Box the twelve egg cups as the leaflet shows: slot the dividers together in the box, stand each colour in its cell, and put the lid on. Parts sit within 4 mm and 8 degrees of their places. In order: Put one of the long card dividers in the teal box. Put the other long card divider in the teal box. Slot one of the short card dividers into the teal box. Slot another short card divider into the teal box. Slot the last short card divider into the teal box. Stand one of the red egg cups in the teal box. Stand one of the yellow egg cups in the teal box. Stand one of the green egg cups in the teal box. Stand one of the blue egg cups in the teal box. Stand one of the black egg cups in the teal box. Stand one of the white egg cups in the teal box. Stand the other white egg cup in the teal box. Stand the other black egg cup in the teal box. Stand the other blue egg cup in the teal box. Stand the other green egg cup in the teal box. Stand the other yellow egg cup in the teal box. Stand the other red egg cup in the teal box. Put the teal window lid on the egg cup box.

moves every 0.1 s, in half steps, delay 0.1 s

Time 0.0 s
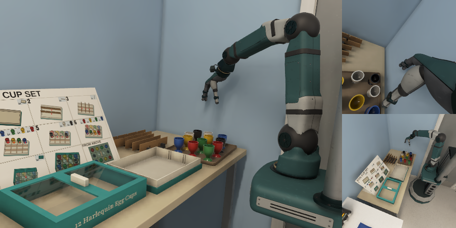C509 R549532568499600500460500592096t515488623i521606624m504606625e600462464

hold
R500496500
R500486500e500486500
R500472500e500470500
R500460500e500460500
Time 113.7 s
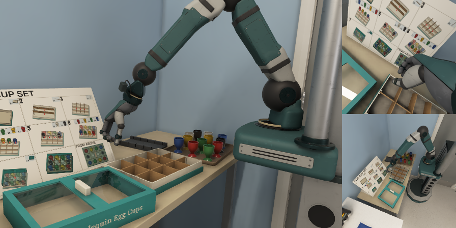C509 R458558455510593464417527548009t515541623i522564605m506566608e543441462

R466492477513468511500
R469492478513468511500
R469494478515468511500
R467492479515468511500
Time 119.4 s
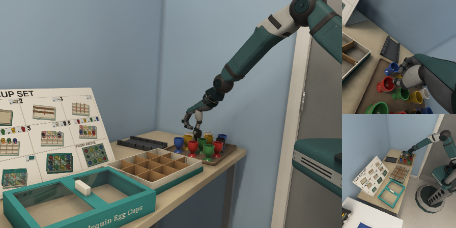C509 R528560518500600500430500572010t515540624i522565607m506566608e597450453

Rt500455498i495535510m501481471
Rt501466496i495523501m501487478
Ri497511498
Rt500493498m500498494
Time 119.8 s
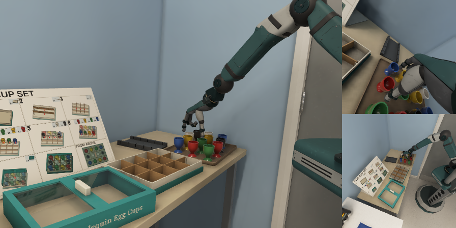C509 R528560518500600500430500572067t515492624i516603624m506545579e597450453

hold
hold
hold
R502506500t500508501i500486502
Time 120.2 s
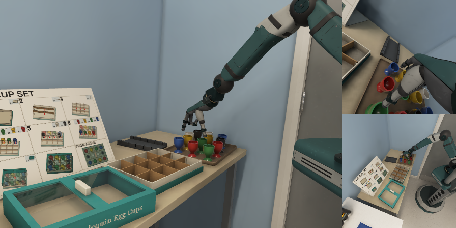C509 R528560518500600500430500572072t515488623i515606623m506544575e597450453

R502512500t500511501i500482502
R502522500t500515501i500484501
R502528500t500512500i500488500
R502528500t500512500i500495500
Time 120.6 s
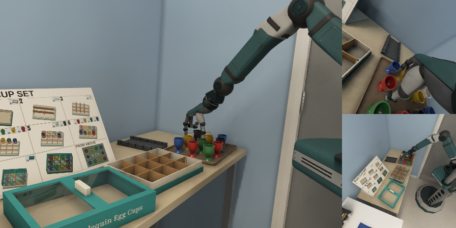C509 R528564518500600500430500572050t515501625i515588625m506544575e596451454

R502524500t500506500i500495500
R502524500t500505500i500497500
R502524500t500502500
R502522500t500506500i500494500m500500498
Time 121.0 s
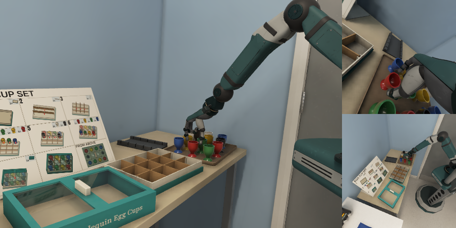C509 R528570518500600500430500572037t515510624i515582625m506544575e594454456

R500516500t500501500i500498500m500500499
R498508500t500506500i500494500m500500499
Rt500499500i500503500m500500501
Rt500499500
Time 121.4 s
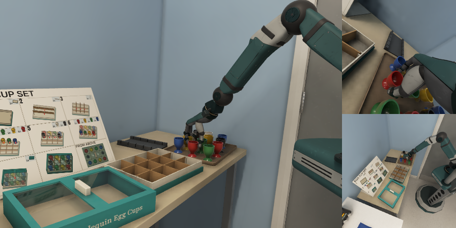C509 R528572518500600500430500572031t515514624i515577626m506544573e593455457

hold
Rt500505500i500495500
Rt500505500i500495500
Rt500505500i500495500
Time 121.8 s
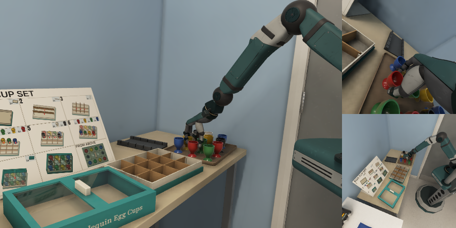C509 R528572518500600500430500572031t515515625i515578626m506544574e593455457

Rt500504500i500495500
Rt500504500i500495500
Rt500504500i500495500
Rt500502499
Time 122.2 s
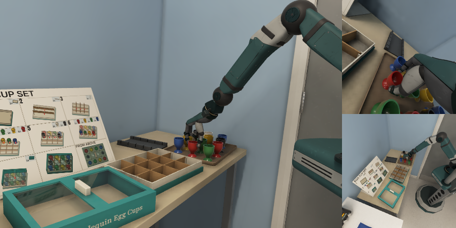C509 R528572518500600500430500572025t515519625i515574626m506544574e593455457

Rt500507498i501492498m500500498
Rt500512498i501487497m500500497
Rt500513498m500500497
R500498500t501514498i501488498m500500497
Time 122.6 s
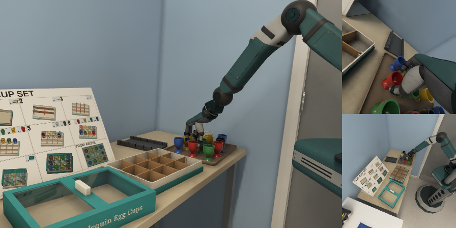C509 R528572518500600500430500572023t515519624i515572625m506544572e593455457

R502488500i501487498m500500497
R502472500m500500497
R502450502i502486497m500500497
R500434500
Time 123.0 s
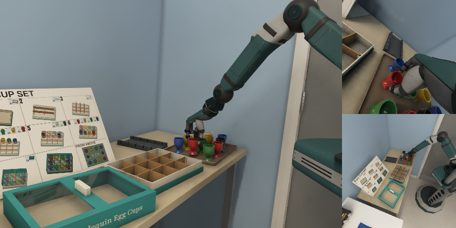C509 R528568518500600500430500572023t516520624i515572626m506544568e594454456

R486432491500496500500m500500497
R468444476500492500500
R447468456500488500500i501487497m500500497
R435490437500484500500
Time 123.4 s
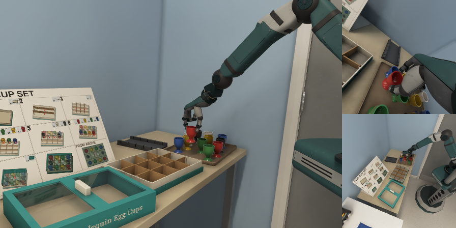C509 R522555513500600500427500568023t516520624i516572626m506544565e597448449

R424496425500480500500
R419496420500480500500m500501499
R419498420498480500500
R421500421500480500500
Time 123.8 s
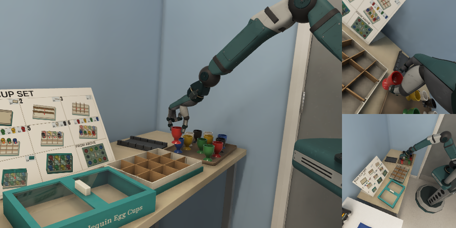C509 R508555499500600500419500558023t516520624i515572625m506544563e592449445

R425500418500482500500
R426500418500482500500
R426498416500482502500
R424500415500482502500
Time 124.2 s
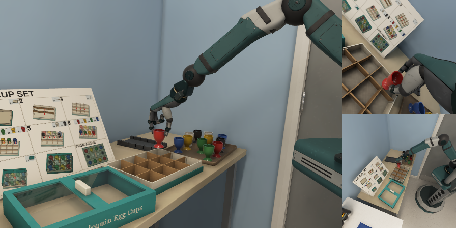C509 R490555480500600500410500544023t516520624i515572625m506545563e583453438

R424500415498482500500
R423500419500484500500
R426498424500484502500
R436498432500486502500
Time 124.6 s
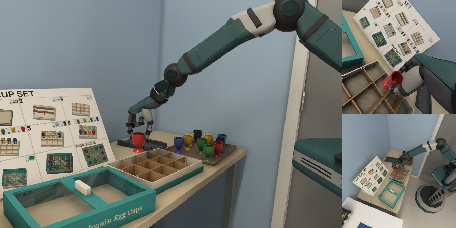C509 R474555464500600500405500532023t516520624i515572625m506545563e575459433

R449498448500490500500
R466500465500494500500
R482500484
R494498493t500513497
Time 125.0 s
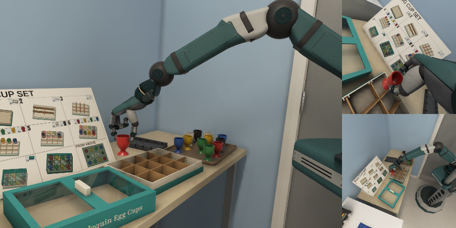C509 R466555456501600500404501527023t516520624i515572625m506545563e571462430

hold
R502498500500500502500
hold
R500500500
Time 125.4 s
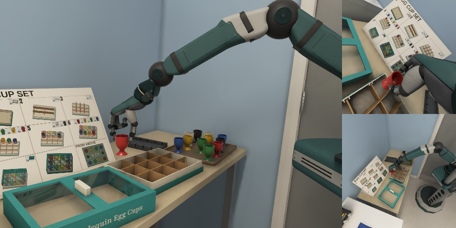C509 R466554456500600500404500527023t516520624i515572625m506545563e571462430

R500502500
R498510500
R498520500
R498538502
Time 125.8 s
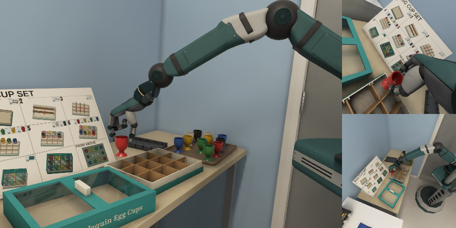C509 R465557456500600500404500527023t516520624i515572625m506545563e570464430

R499556504
R499560504
R498552502
R500536500500500500500
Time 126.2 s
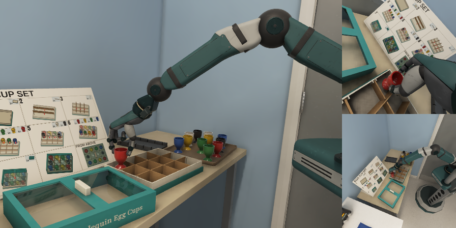C509 R465569456500600500404500527023t516520624i515572625m506545563e566470432

R500522498
R500512498t499513498
R502506500
hold
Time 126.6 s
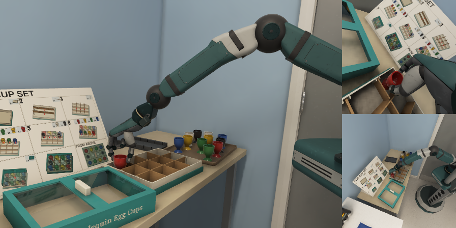C509 R465572456500600500404500527023t515520624i515572625m506545563e565472432

hold
hold
R500498498
R500496498
R501496496
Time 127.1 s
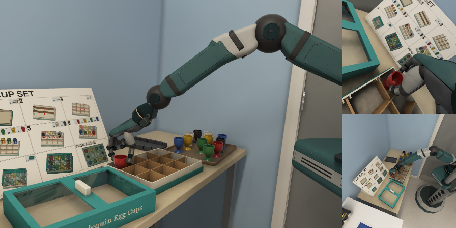C509 R465572456500600500404500527023t514520624i515572625m506545563e565472432

hold
R502502498
R500506500
hold
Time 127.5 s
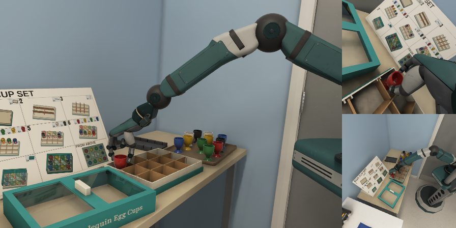C509 R465572455500600500404500527023t514520624i515572625m506545563e566471431

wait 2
Rt501510498i501491498
Rt500503500i500497500
Rt500499500i500501500
Rt500497500i500503500
Rt500495500i500505500
Rt500492500i500509500m500499505
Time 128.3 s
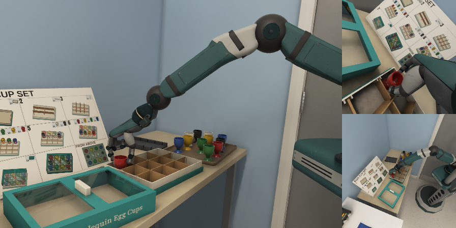C509 R465572456500600500404500527027t514517624i515574625m506545563e565472431

Rt500495500i500507500m500498507
Rt501498500i500504500m500498508
R500498500m500500506
R500488498m500501504
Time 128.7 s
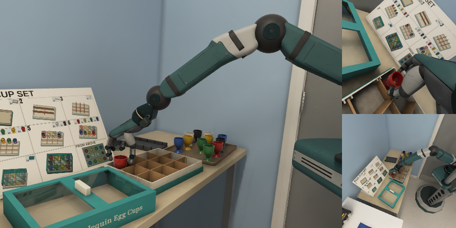C509 R465572456500600500404500527035t515512624i515582626m506542571e565472431

R500476500
R508464510500502500500
R519460529500504500500m500500501
R534472554500510500500
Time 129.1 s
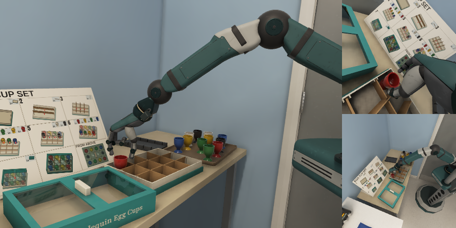C509 R466567457500600500404500528036t515512624i515582626m506544573e567469431

R550488577500514500500
R559496591500516500500
R562498597500518498500
R565500598500520498500
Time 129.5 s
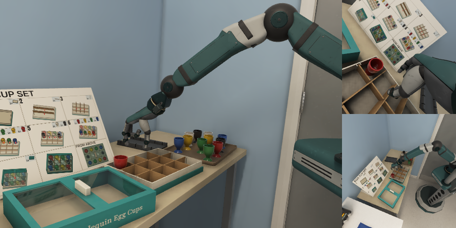C509 R478564476500600500408500540035t515512624i515582626m506543574e574463439

R569500597500520500500
R572500595500520500500
R572498593500518500500
R572500593500518500500
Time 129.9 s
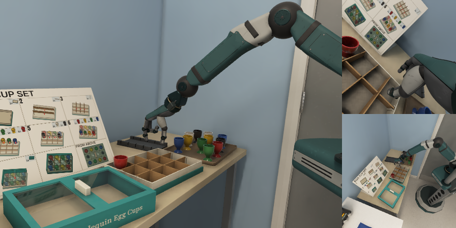C509 R493564496499600500415500553035t515512624i515582626m506543574e580460446

R572502595500520500500
R568500602500520500500
R564500605500520498500
R564500603500518498500
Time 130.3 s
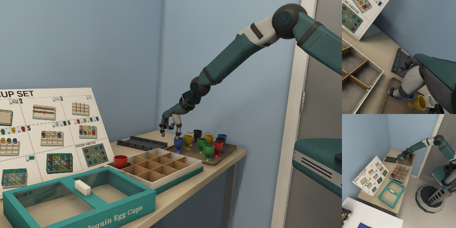C509 R507564516500600499424500565035t515512624i515582626m506543574e586460455

R565500598502518500500
R564502594502518500500
R558504587500518500500
R546504568500512500500
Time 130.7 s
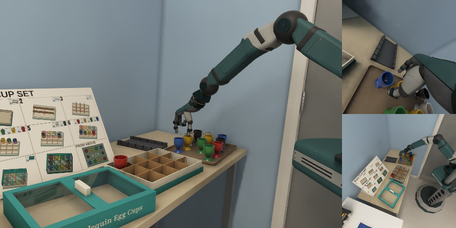C509 R520565536500600499433501575035t515512624i515582626m506543574e591463463

R528500545502508500500
R515500523
hold
R502500502
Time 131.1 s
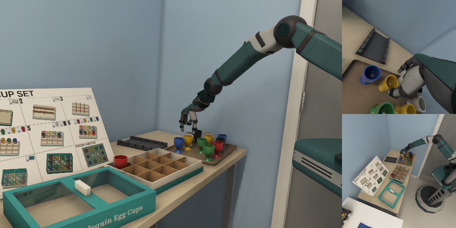C509 R523565542500600500436500577035t515512624i515582626m506543574e592465466

hold
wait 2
R500506498
R502514498
R502524498
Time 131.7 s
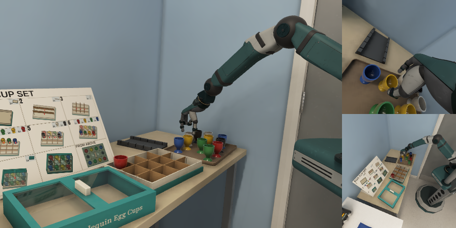C509 R524566542500600500436500577035t515512624i515582626m506543574e592465466

R502532498
R502528498
R502518500
R500508500
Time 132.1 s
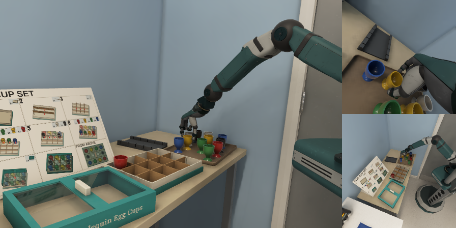C509 R524572542500600500436500577035t515512624i515582626m506543574e591467467

R500502500
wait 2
Rt500505500i500495500
hold
Rt500505500i500495500
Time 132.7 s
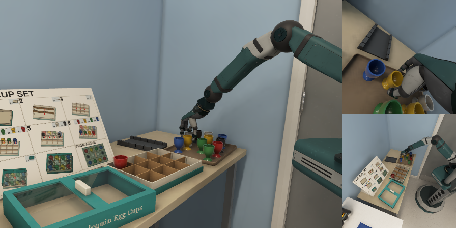C509 R524572542500600500436500577034t515513624i515581626m506543574e591468467

Rt500504500i500494500
Rt500504500i500494500
Ri500494500
Rt500504500i500494500
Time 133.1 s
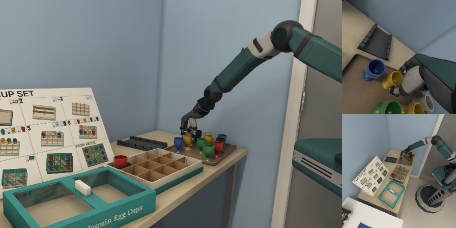C509 R524572542500600500436500577025t515518624i515574626m506543574e591468467

Rt500502499i500496499
Rt500507499i501492498m500500498
Rt501512498i502488497m500500497
R500492500t501514498i502488497m500500497
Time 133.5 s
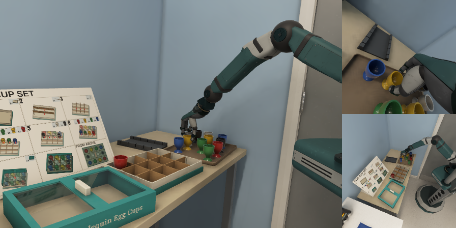C509 R524572542500600500436500577023t515519624i515571625m506543573e591468467

R502480500i501487497m500500497
R502462500m500500497
R504440499t501514497m500500497
R498428492m500500497
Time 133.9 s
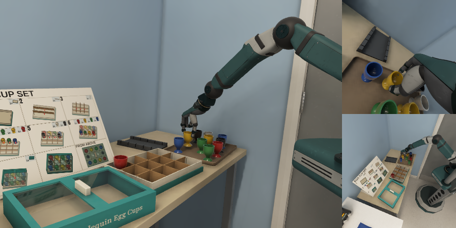C509 R524566542500600500436500577022t515520624i515570625m506543569e592465466

R487434478500496500500
R472454457500492500500m500500497
R457476434500488500500
R443490418500484500500m500500497
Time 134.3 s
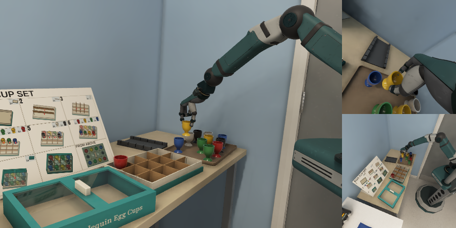C509 R519554533499600500432499573022t515520624i515570625m506544565e593457459

R435500410500482498500
R433504408498482500500
R435502410498482500500m500501499
R437500410500482500500
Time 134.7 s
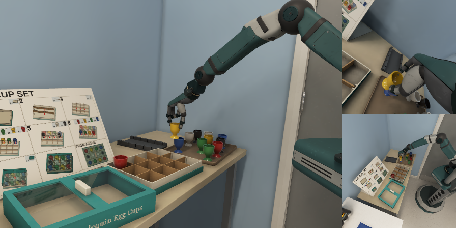C509 R507554516500600500424500565022t515520624i515570625m506544563e590456453

R436502408500480500500
R436502408500482500500
R437496410500482500500
R437494410500482500500
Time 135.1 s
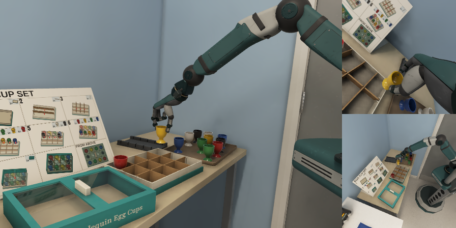C509 R492554495500600500414500552022t515520624i515570625m506544563e583456444

R439498409500482500500
R441502411500484500500
R444502416500484500500
R453502428500486500500
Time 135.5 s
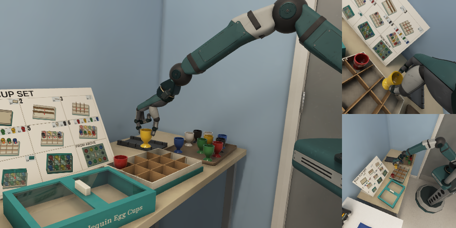C509 R480554477500600500408500540022t515520624i515570625m506544563e578458438

R466502448500490500500
R481500469
hold
hold
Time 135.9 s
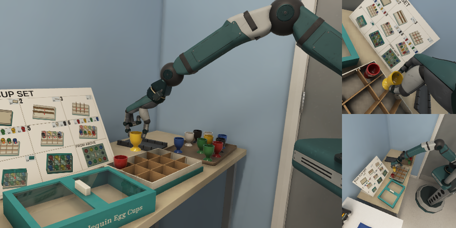C509 R475555470501600500407501536022t515520624i515570625m506544563e575459435

R500500498500500502500
hold
hold
R500508502
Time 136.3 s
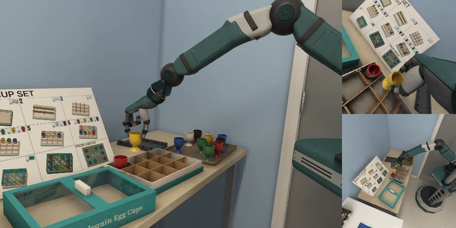C509 R475555470500600500407500536022t515520624i515570625m506544563e575459435

R502520502
R502540500
R502554498
R502558498
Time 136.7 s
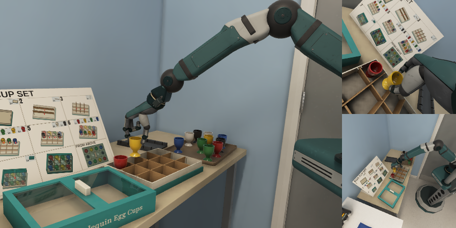C509 R475561469500600500407500536022t515520624i515570625m506544563e574461436

R504554499
R502538500
R500524500
R500512500
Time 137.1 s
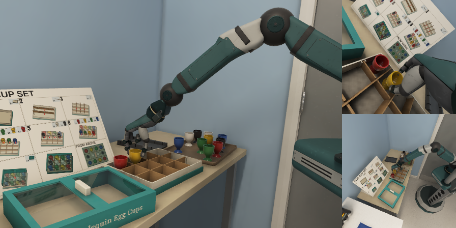C509 R475571469500600500407500536022t515520624i515570625m506544563e570466437

R502506500
R502502500
hold
Rt499513498m500501500
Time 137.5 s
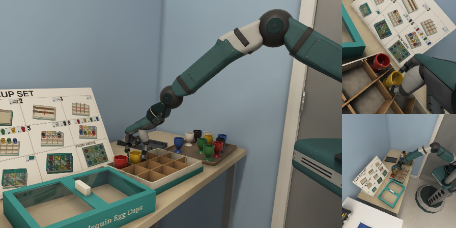C509 R475572469500600500407500536022t515520624i515571625m506544563e570467437

hold
Rt500510498i502490498
Rt501504500i501497500m500499500
Rt501499500i500501500m500499500
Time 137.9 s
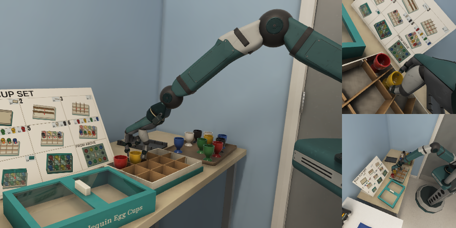C509 R475572469500600500407500536023t514520624i515571625m506545563e570467437

Rt501497500i499503500
Rt501495500i500505500
Rt501491500i500510500m500499505
Rt500495500i500508500m500500506
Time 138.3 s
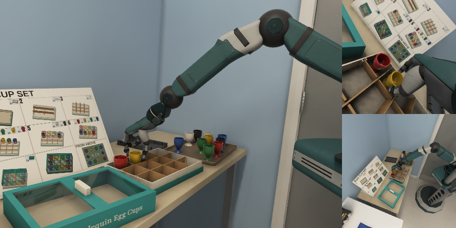C509 R475572469500600500407500536029t515516624i515575625m506544563e570467437

Ri500504500m500500506
Rm500500506
Rm500500505
R500498500m500500504
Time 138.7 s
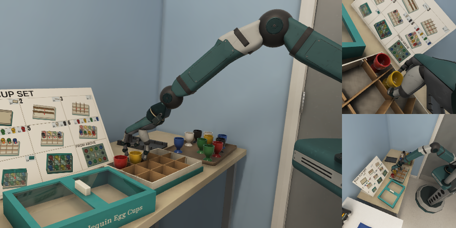C509 R475572469500600500407500536035t515512624i515581625m506544571e570467437

R498488500
R500474502
R514462507500502500500
R532458515500504500500
